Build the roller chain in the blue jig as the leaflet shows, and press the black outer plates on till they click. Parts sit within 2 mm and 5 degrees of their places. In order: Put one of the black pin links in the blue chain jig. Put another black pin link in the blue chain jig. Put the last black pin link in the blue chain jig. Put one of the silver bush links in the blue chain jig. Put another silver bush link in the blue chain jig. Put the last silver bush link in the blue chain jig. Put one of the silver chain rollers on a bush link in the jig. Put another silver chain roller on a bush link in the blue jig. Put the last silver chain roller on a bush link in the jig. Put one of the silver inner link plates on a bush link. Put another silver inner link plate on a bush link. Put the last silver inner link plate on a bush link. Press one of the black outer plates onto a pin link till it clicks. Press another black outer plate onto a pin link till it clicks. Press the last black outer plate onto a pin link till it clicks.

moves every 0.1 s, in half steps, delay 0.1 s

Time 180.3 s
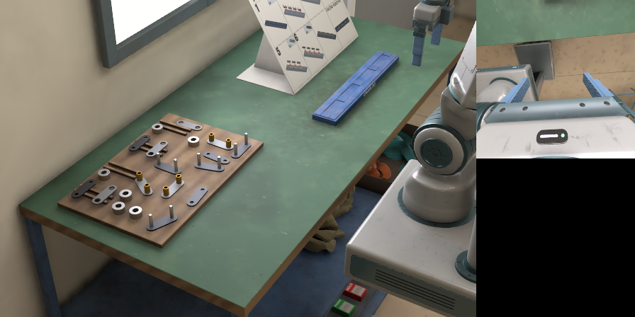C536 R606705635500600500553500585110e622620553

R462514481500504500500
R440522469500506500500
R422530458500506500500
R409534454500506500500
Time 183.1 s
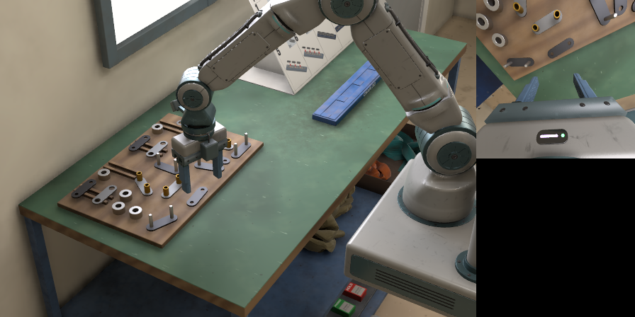C536 R473748566501600500579499561071e543638559

R415514457500508503500
R429510463500506503500
R452506476
R475504488500504500500
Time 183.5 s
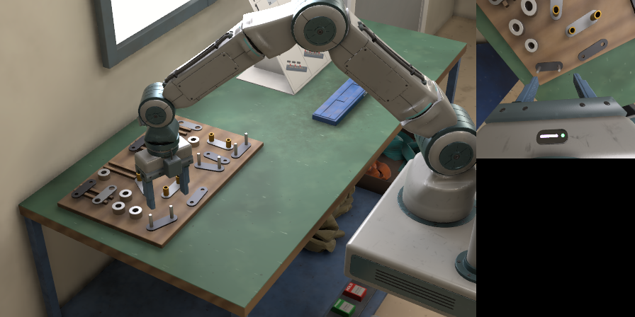C536 R459750558501600500582500557071e535645556

R490500496
hold
hold
hold
R500508503499498501500
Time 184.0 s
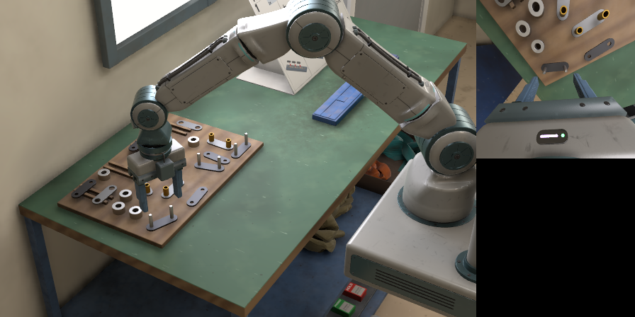C536 R457750557501600500583500556071e533648555

R497518506496498501500
R496528507
R496532504497500500500
R499532501
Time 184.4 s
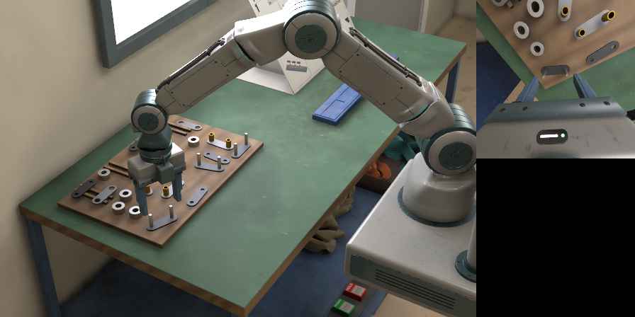C536 R456756558500600497582501557071e530650557

R500528503
R501522501
R500516500
R500508500
